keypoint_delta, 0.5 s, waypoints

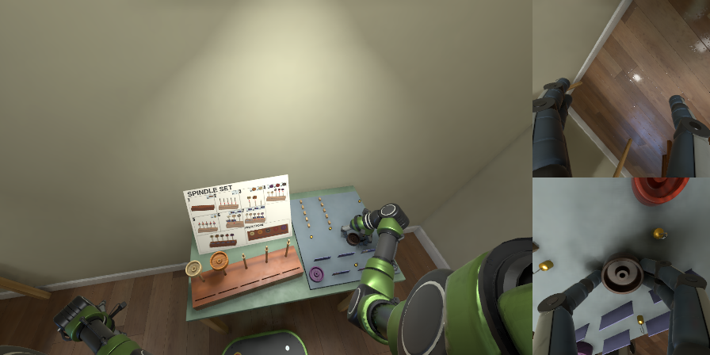R 384 877 413, 0 100 0, 93 0 -37, 48, tips 0 -32 145, 12 33 146, -12 33 147. L -595 975 123, -33 91 25, 67 42 -61, 126, tips 0 75 145, 12 -74 147, -12 -74 147. Base. Head -9 49. Camera 1716, 0 75 66, 100 0 0

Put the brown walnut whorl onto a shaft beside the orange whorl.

R496469499513500495486500506t500510498i500492498m500490499 L500500500 B500500500
